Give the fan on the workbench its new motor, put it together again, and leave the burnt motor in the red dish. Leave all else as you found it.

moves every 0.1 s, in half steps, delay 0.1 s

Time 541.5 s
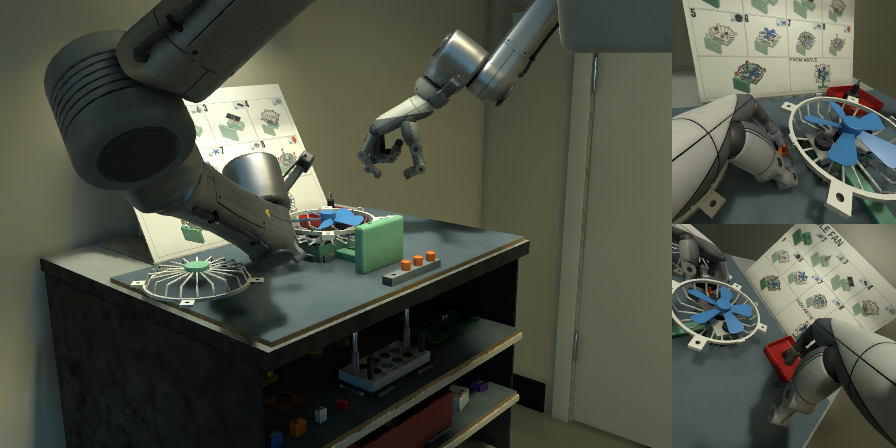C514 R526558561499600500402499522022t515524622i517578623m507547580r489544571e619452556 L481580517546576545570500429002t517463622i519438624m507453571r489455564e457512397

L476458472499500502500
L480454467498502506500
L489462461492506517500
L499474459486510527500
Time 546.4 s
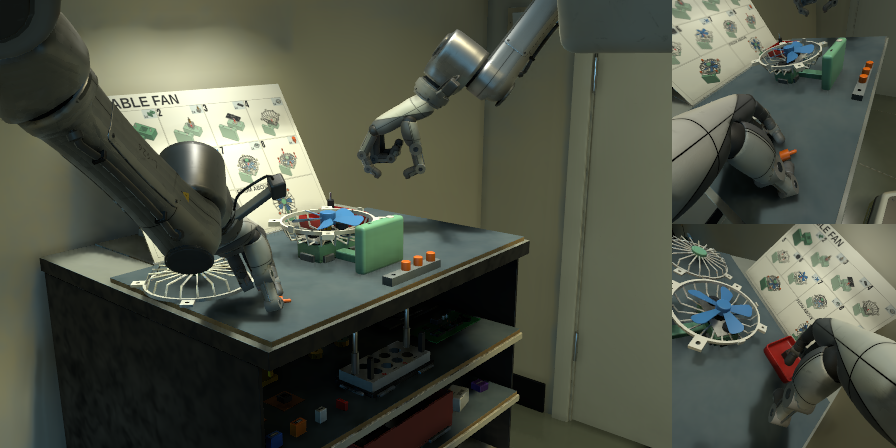C514 R526558561499600500402499522022t515524622i517578623m507547580r489544571e619452556 L481582472543590504511500401016t516472622i518427624m507453580r489457571e442485378

L498500499506498469500
hold
hold
hold
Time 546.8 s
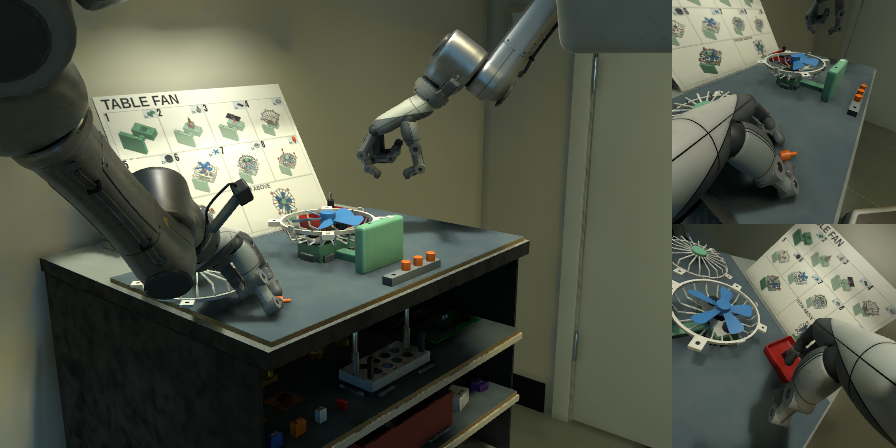C514 R526558561499600500402499522022t515524622i517578623m507547580r489544571e619452556 L481582472559581507512500401016t516472622i518427624m507453580r489457571e444491374

L501498498
Lt500498500i500502500
L502502497500502500500i500502499
L504504495500504500500t500495499i500505498m500500497r500499497
L502504497t500499500i500501500m499500500r500500501
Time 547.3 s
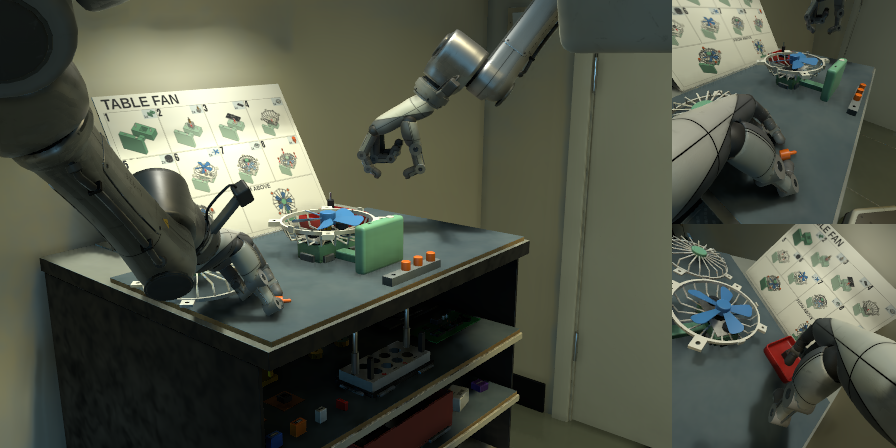C514 R526558561499600500402499522022t515524622i517578623m507547580r489544571e619452556 L482583471559581507511500401013t516470622i518428623m507453580r489457571e445491374

Lt500497499i500503499m500500499r500500499
Lt500501501i500499501m500500502r500500502
hold
L503500500t500502501r500500501
hold
Lt500499500i500502500
Lt500496500i500505500
hold
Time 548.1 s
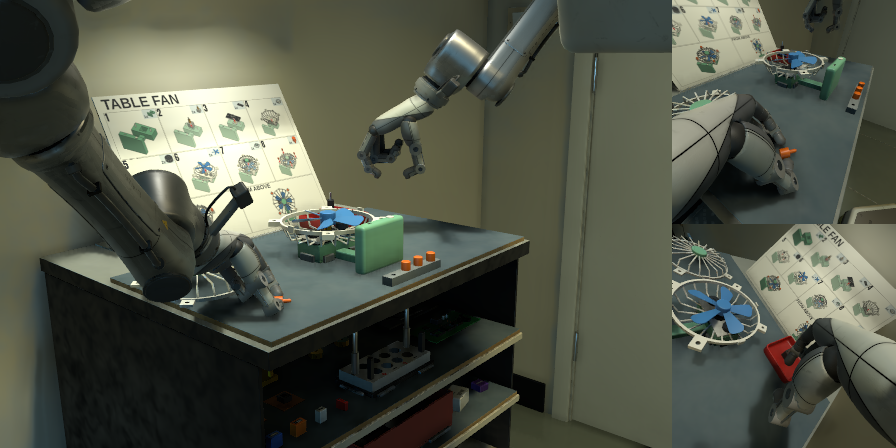C514 R526558561499600500402499522022t515524622i517578623m507547580r489544571e619452556 L482583471559581506510500401011t517469622i518429624m507453580r489456571e444491375

Lt501496500i501505500
Lt501496500i501505500
Lt501496500
Li500505500
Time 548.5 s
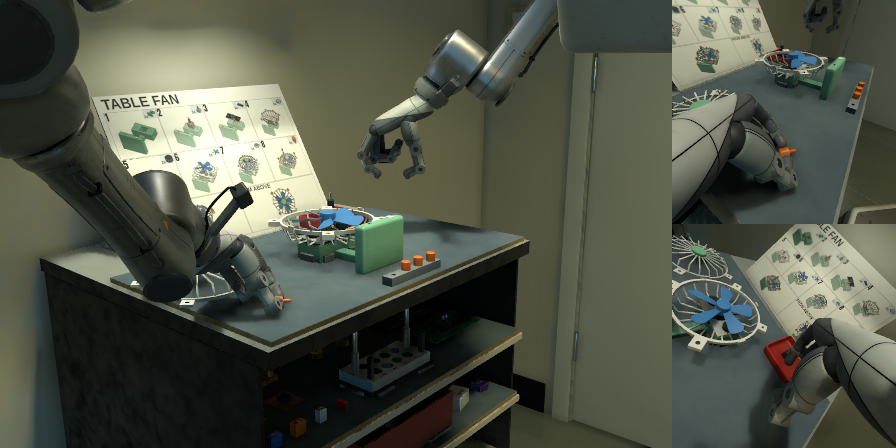C514 R526558561499600500402499522022t515524622i517578623m507547580r489544571e619452556 L482583471559581506510500401004t517464622i519435624m507453580r489456571e445491375

Lt500499500i500502499
Lt500497499i500504498m500500498r500500498
Li501505497m500500496r500500497
Lt500496499r500500497
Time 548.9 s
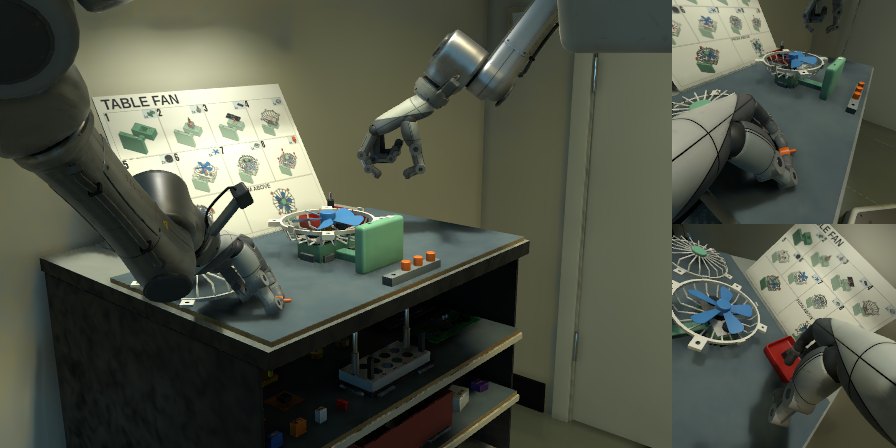C514 R526558561499600500402499522022t515524622i517578623m507547580r489544571e619452556 L482583471559581506510500401002t517463622i519437624m507453580r489456571e445491375

Li501504499m500500497r500500497
Lt500498500i500502500m500500497r500500497
Lm500500497
Li500503499m500499498r500499498
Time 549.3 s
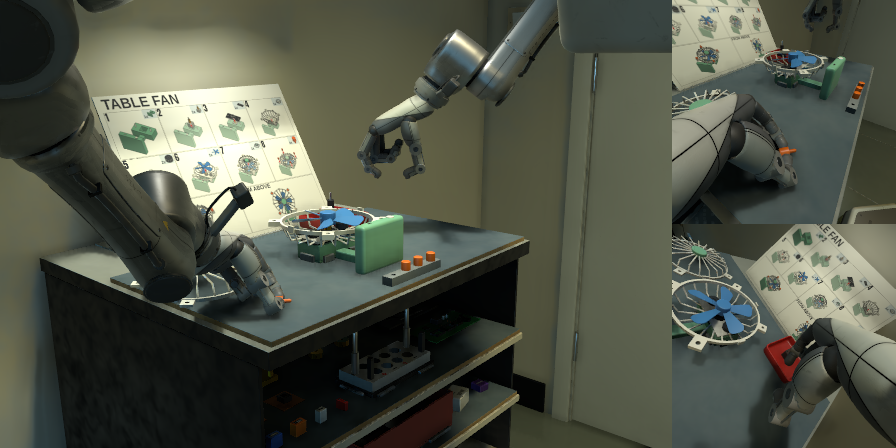C514 R526558561499600500402499522022t515524622i517578623m507547580r489544571e619452556 L482583471559581506510500401001t518463622i519437624m507453575r489456567e445491375

hold
Lt500497499
L503496500t500496499i501504498m500500499r500500499
L503492500i501505498m500500498
L501486498t500496499i501504498r500499498
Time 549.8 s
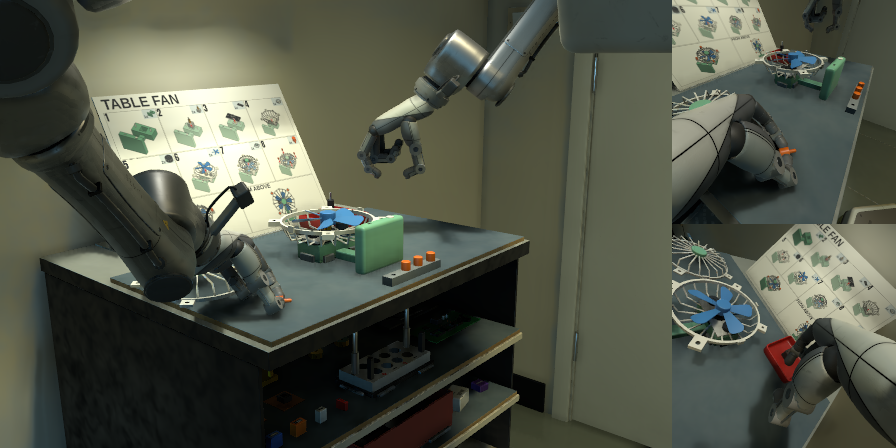C514 R526558561499600500402499522022t515524622i517578623m507547580r489544571e619452556 L482583471559581506510500401002t517463622i519437624m507452573r489455564e445491375

L501482498t500497499i500503499r500499499
L501480498t500497499m500500501r500500501
L501480498t500497499
L503486500t500497499m500500502
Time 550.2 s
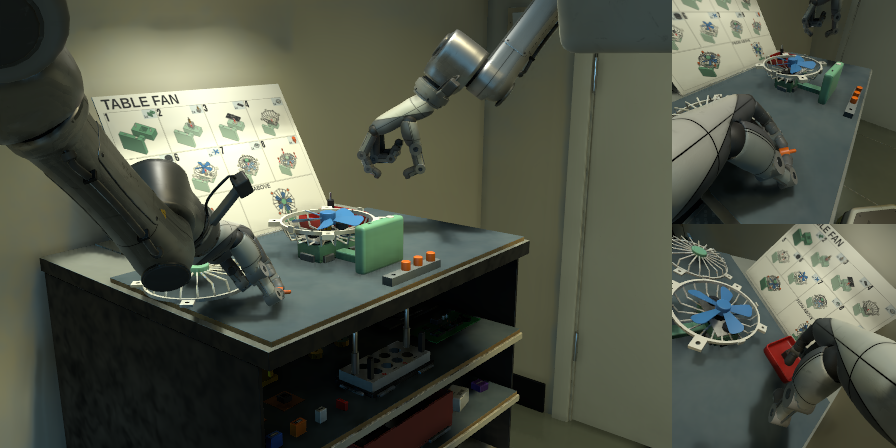C514 R526558561499600500402499522022t515524622i517578623m507547580r489544571e619452556 L482580471558581506510500401002t517463622i519437624m507452572r489455564e444489374

hold
L501498498
hold
L503496500499500502500
L516482502499500512500
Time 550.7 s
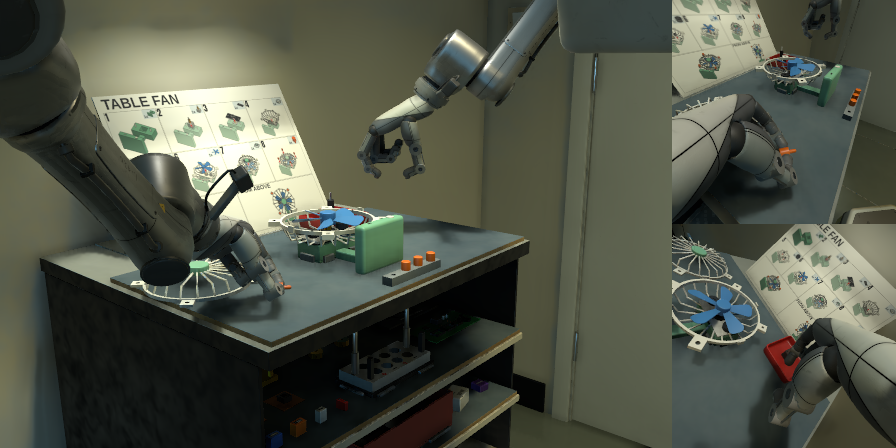C514 R526558561499600500402499522022t515524622i517578623m507547580r489544571e619452556 L482579471558581506510500401002t518463622i519437624m507453573r489455565e443488374

L531466506498500522500
L543462513497502533500
L551468519496502545500e480442581
L556478526496502555500t500497499
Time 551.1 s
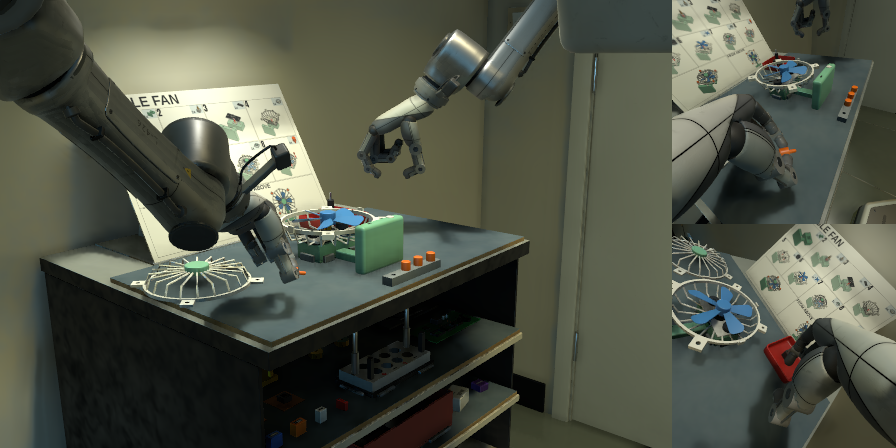C514 R526558560499600500402499522022t515524622i517578623m507547580r489544571e619452556 L487574473546589505510500400002t518463622i519437624m507453573r489455565e441481378

L558486530494502561500t500496499i501504498m500500499
L558492530493502565500t500496499i501505498r500500499
L558494530493502568500t500495499m500500498e541498673
L559496528492502569500t500495499r500499498
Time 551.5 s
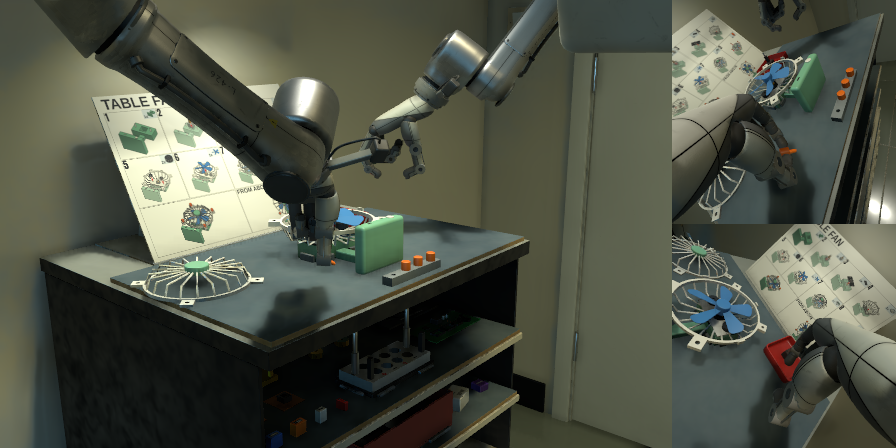C514 R526558561499600500402500522022t515524622i517578623m507547580r489544571e619452556 L498571480499600502509502400001t518463622i519437624m507453572r489455564e440473404

L561498529492502569500t500495499m500499498
L561500529491502567500t500495499e603544655
L559502528492502562500t500496498r500500499e613546635
L558504530494502556500t500496498e617548610
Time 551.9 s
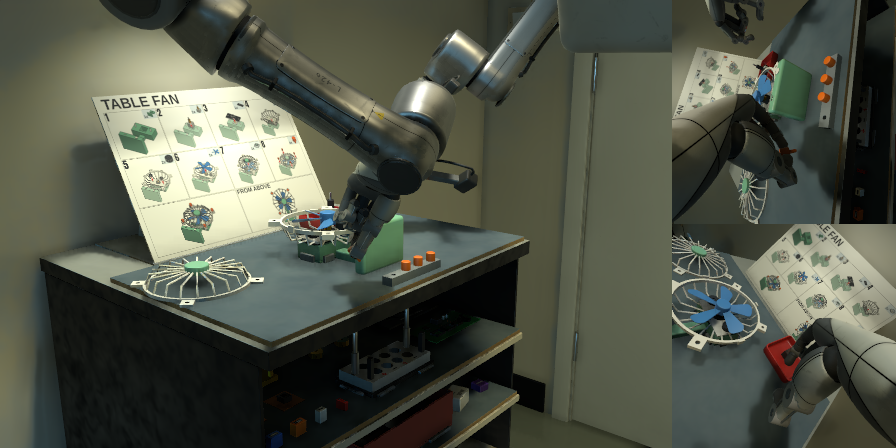C514 R526558561499600500402499522022t515524622i517578623m507547580r489544571e619452556 L508570486453588498507501400002t518462622i519437624m507452570r489454563e457479438

L555506527495502549500t500496498e611546586
L544508521496500535500t500496499e587536557
L533510513498500522500t500495499
L522514507t499496499
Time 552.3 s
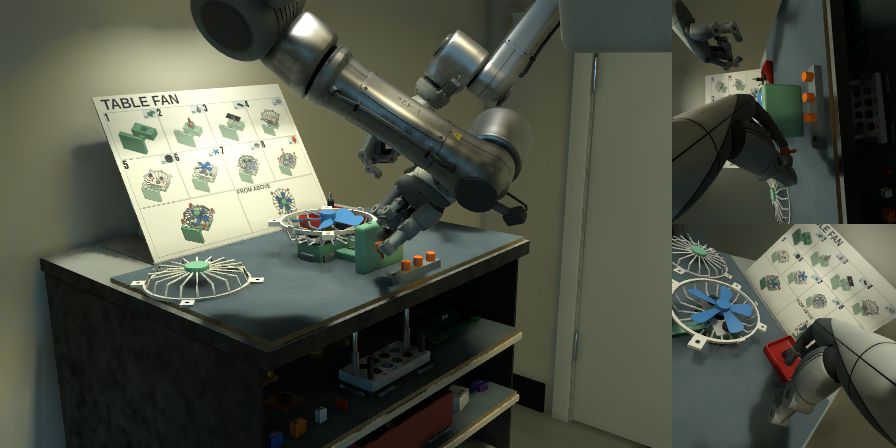C514 R527558561499600500402499522022t515524622i517578623m507547580r489544571e619452556 L517571491429570496506500400002t518462622i519437624m507452570r489454562e478488456

L515518504t499497499i500504498
L509518502500500500500t499498499i500503499m500501501r500501502
L506518499t499497499m500501502
L504512498t499497499m500501503r500501502
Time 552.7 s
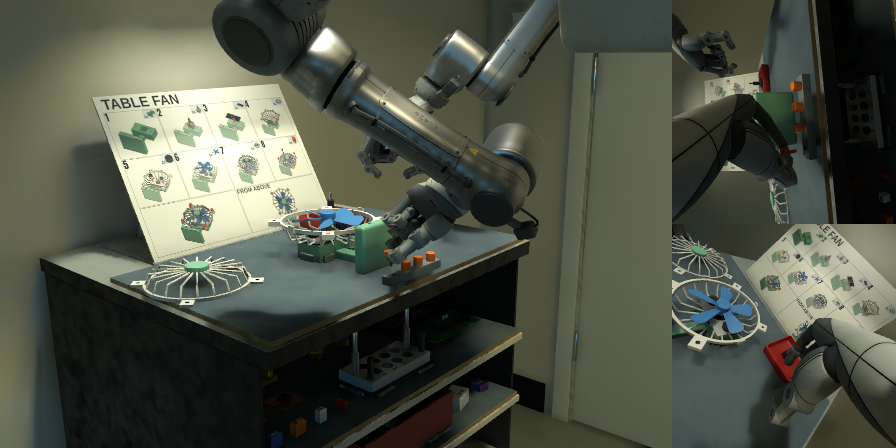C514 R526558561499600500402499522022t515524622i517578623m507547580r489544571e619452556 L519574492427568496506500400002t517463622i519437624m507452571r489455563e484492458

Lt499497499
Lt499497499r500500501
Lt499497499
Lt499497499
L498500499t499497499
L498504499t499497499
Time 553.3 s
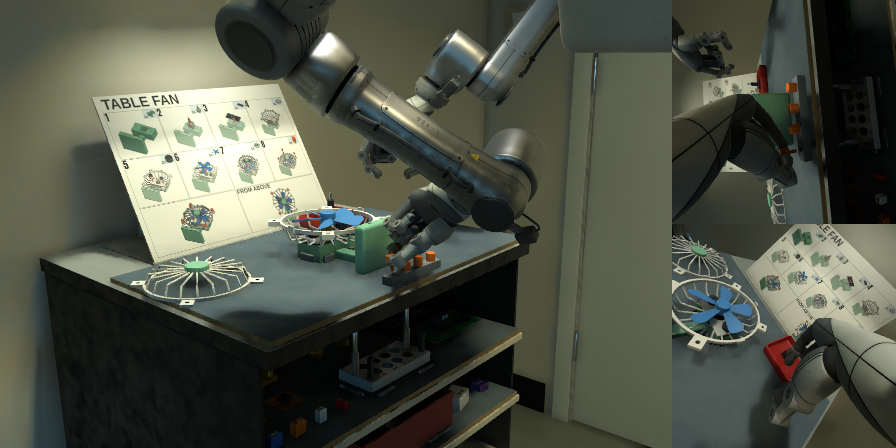C514 R527558561499600500402499522022t515524622i517578623m507547580r489544571e619452556 L520576492427568496506500400002t517463622i519437624m507453573r489455565e485493457

L500504497t499497499
L501502498t499497499
L501500498t499497499
L500500497t499497499
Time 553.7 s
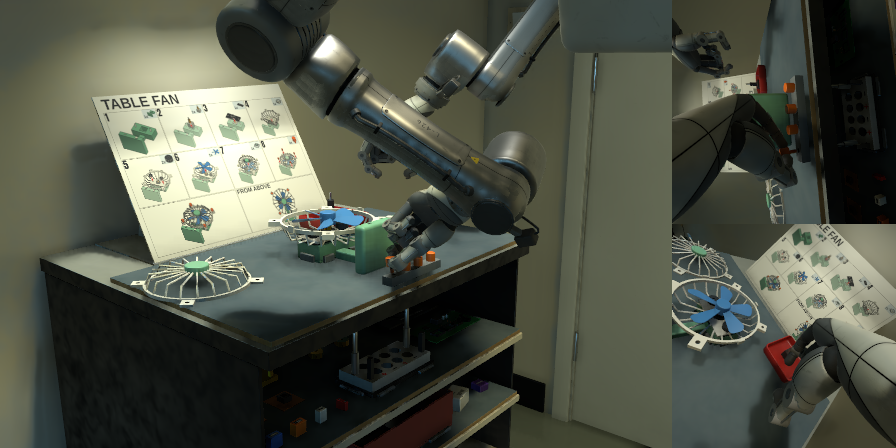C514 R527558561499600500402499522022t515524622i517578623m507547580r489544571e619452556 L520577493427568496506500400002t517463622i519437624m507453573r489455565e485494457

Lt499497499
Lt499497499
Lt499497499
Lt499497499
L502500497t499497499
L502502497t499497499
L500504497t499497499
L500504497t499497499
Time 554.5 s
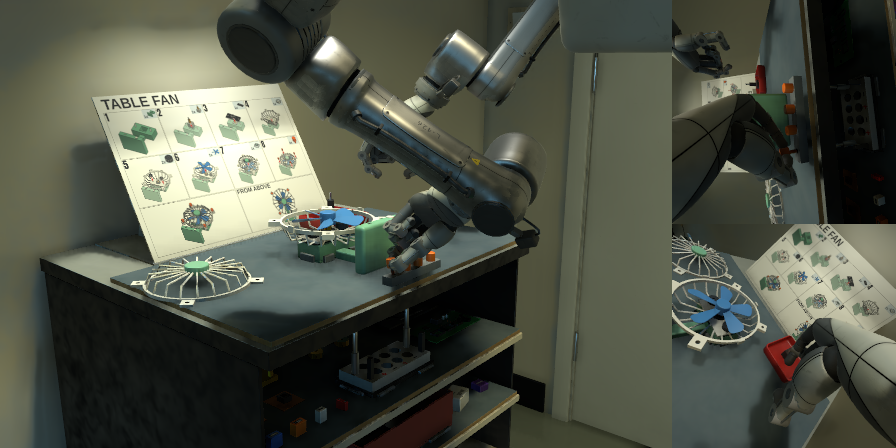C514 R527558561499600500402499522022t515524622i517578623m507547580r489544571e619452556 L520577493427568496506500400002t517463622i519437624m507453573r489455565e485494457

L502506497t499497499
Lt499497499
L500500497t499497499
Lt499497499
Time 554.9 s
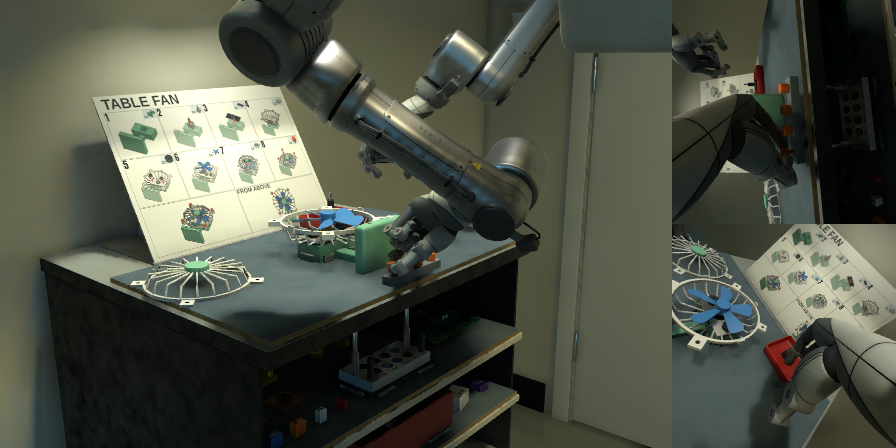C514 R527558561499600500402499522022t515524622i517578623m507547580r489544571e619452556 L520578492427568496506500400002t517463622i519437624m507453573r489455565e486495457

Lt499497499
Lt499497499
L501500498t499497499
L501502498t499497499
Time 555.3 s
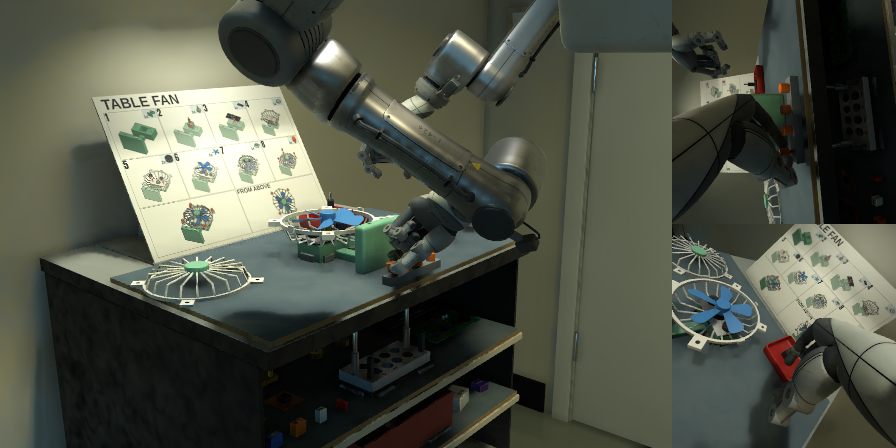C514 R527558561499600500402499522022t515524622i517578623m507547580r489544571e619452556 L520578492427568496506500400002t517463622i519437624m507453573r489455565e485495457

L501504498t499497499
L500504497t499497499
Lt499497499
Lt499497499
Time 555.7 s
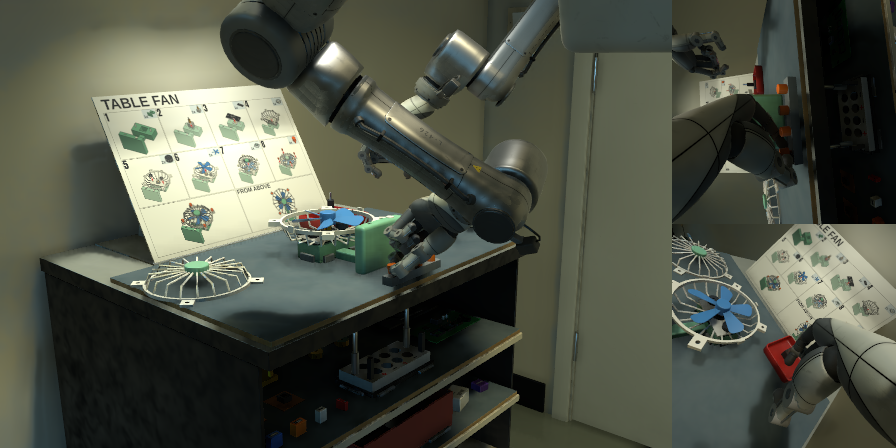C514 R527558561499600500402499522022t515524622i517578623m507547580r489544571e619452556 L520579493427568496506500400002t517463622i519437624m507453573r489455565e486496457

Lt499497499
Lt499497499
Lt499498500
Lt499499500i500501500
Lt500501500i500499500
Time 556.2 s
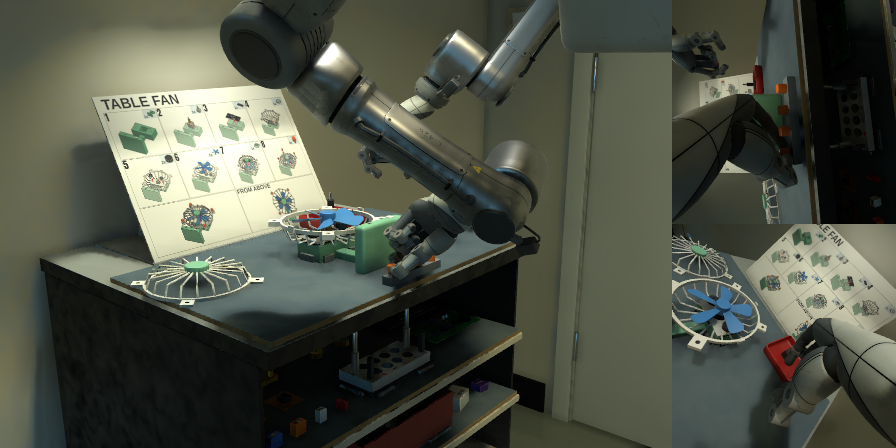C514 R527558561499600500402499522022t515524622i517578623m507547580r489544571e619452556 L520579493427568496506500400002t517463622i519437624m507453573r489455565e486496457

hold
Lt500501500i500499500
Lt500501500i500499500
Lt499503500i499497500
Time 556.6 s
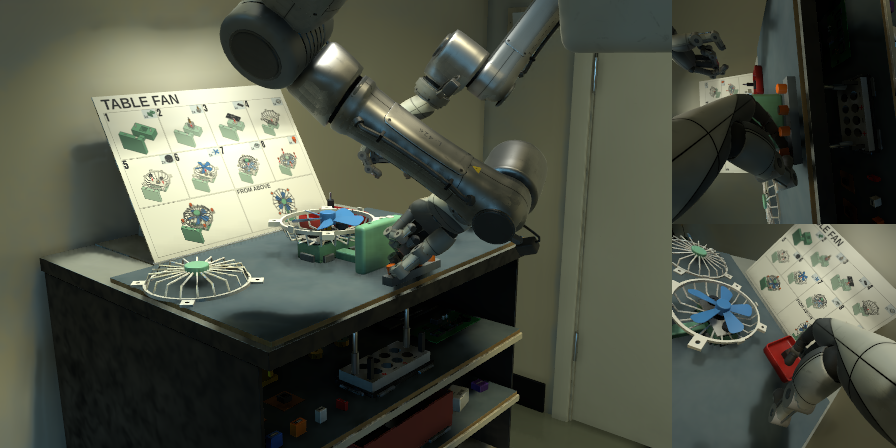C514 R527558561499600500402499522022t515524622i517578623m507547580r489544571e619452556 L520579493427568496506500400004t517464622i519436624m507453573r489455565e486496457

Lt499506500i499494500m500500502r500501502
Lt499504500m500501503r500501504
L501488498t500502500i500497499m500501504r500501505e499488507
L500476497m500500504e494480508
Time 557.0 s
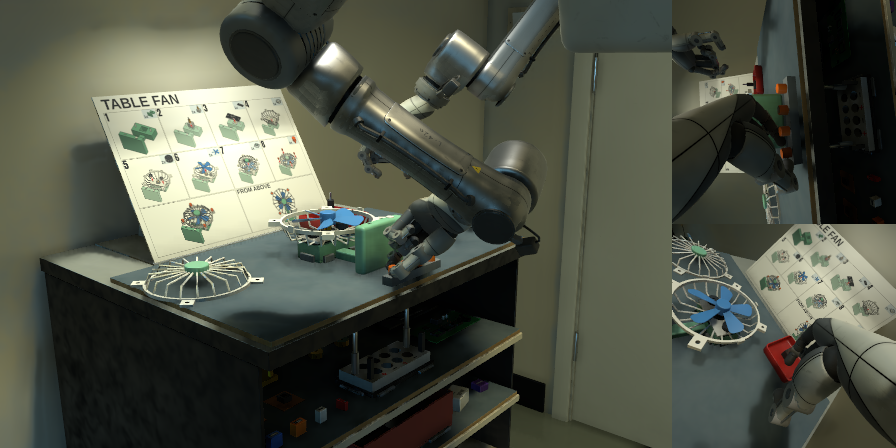C514 R527558561499600500402499522022t515524622i517578623m507547580r489544571e619452556 L520579493427568496506500400011t516469622i518430624m507453576r489456568e486496457

L496468495m500499504r500500502
L492464491501496498500r500500501
L475454483505490491500r500500501
L454448477508484483500e433464469
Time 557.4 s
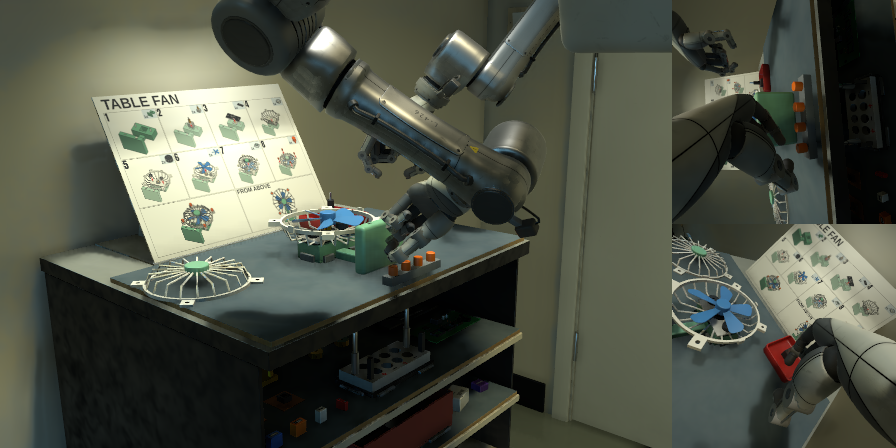C514 R527558561499600500402499522022t515524622i517578623m507547580r489544571e619452556 L519572492428570495508501400011t516469622i518430623m507453580r489457571e483492457

L428456472512478479500e414460448
L409468468512474474500e405462427
L399476467514472473500e402460411
L396480471515470471500e406458399
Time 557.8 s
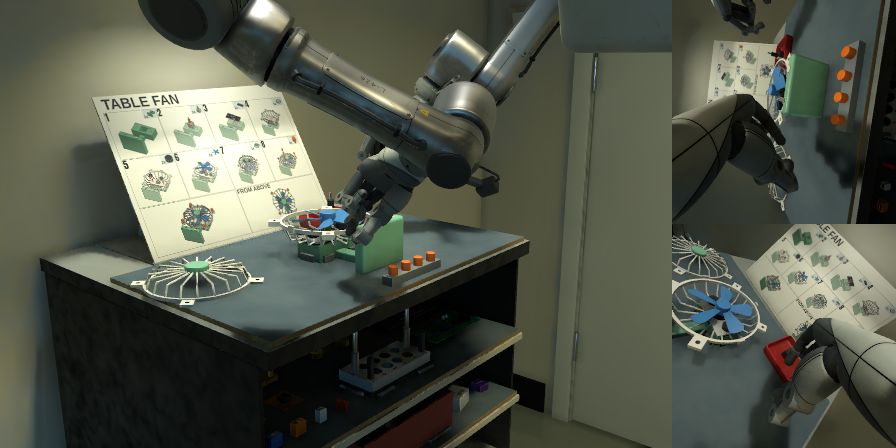C514 R527558561499600500402499522022t515524622i517578623m507547580r489544571e619452556 L506565487441580491522505403011t516469622i518430623m507453580r489457571e466484447

L395484482516470469500e415456394
L392488495516470467500e428454394
L393492511516470467500e445460404
L394494522517468468500e460468418
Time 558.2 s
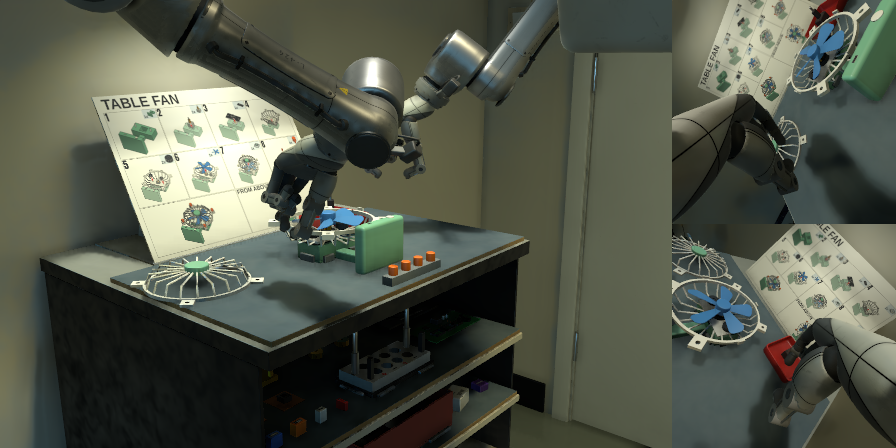C514 R527558561499600500402499522022t515524622i517578623m507547580r489544571e619452556 L482562484466594489547507412011t516469622i518430623m507453580r489457571e448475425

L397496529516470469500e471474432
L399498533515474471500e480480447
L407500532514476475500e486486459
L418504528513478480500
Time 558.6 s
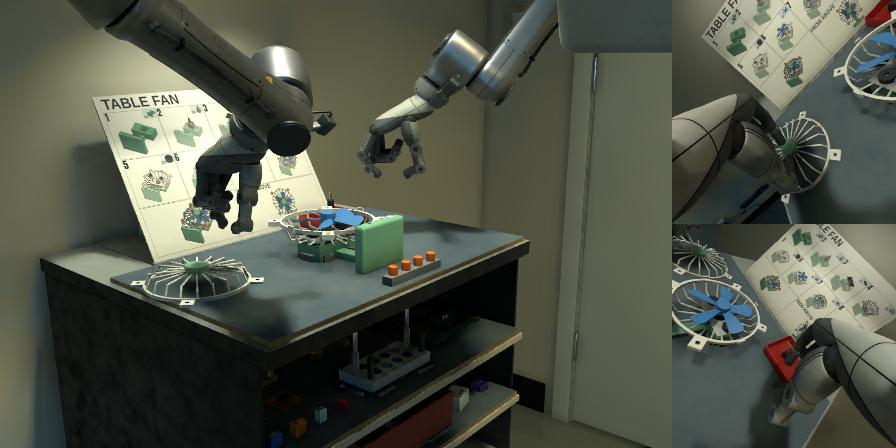C514 R526558561499600500402499522022t515524622i517578623m507547580r489544571e619452556 L461562491490599495566503425011t516469622i518430623m507453580r489457571e441469410

L441514520508486486500
L463522512506492492500
L484516505
hold
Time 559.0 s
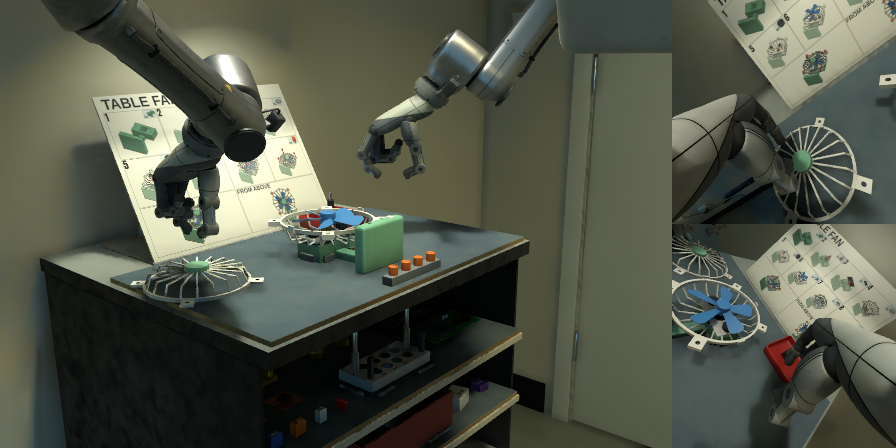C514 R526558561499600500402499522022t515524622i517578623m507547580r489544571e619452556 L450565495500600499573499432011t516469622i518430623m507453580r489457571e440470406

hold
L503498500500500500500
hold
hold
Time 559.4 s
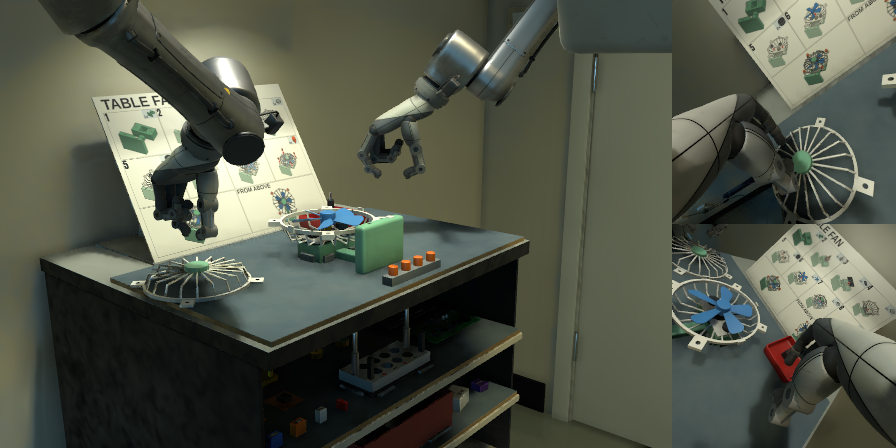C514 R526558561499600500402499522022t515524622i517578623m507547580r489544571e619452556 L450566495500600499573500432011t516469622i518430623m507453580r489457571e440471406

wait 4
L503498500
hold
hold
hold
L502514497t499504500i499496500
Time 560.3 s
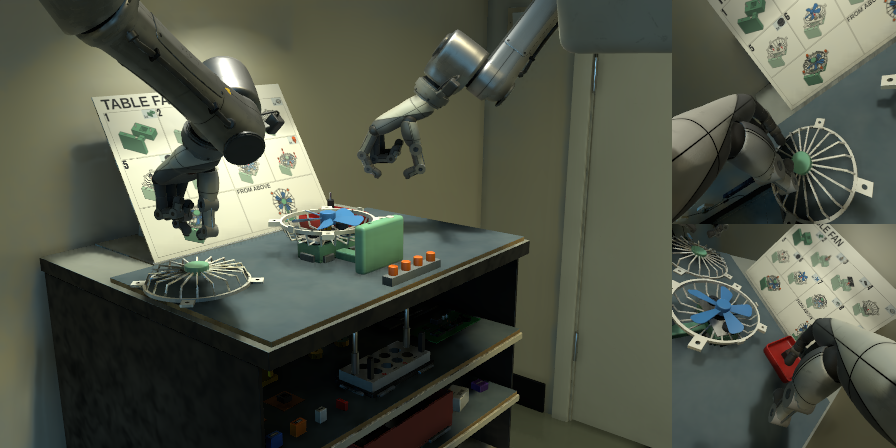C514 R526558561499600500402499522022t515524622i517578623m507547580r489544571e619452556 L450566496500600499573500432011t516469622i518430623m507453580r489457571e440471406

L504530498t499507500i499493500
L503538500t498510500i498490500e509526512
L501538498t499508500i499492500e509524512
L500532497t499505500
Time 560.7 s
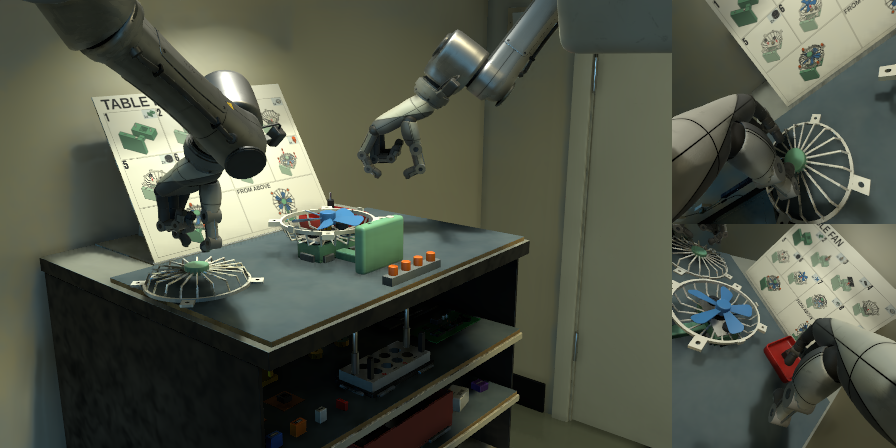C514 R526558561499600500402499522022t515524622i517578623m507547580r489544571e619452556 L450571496500600499573500432021t515475622i517423623m507453580r489457571e441474407

L502524497
L502512497
hold
hold
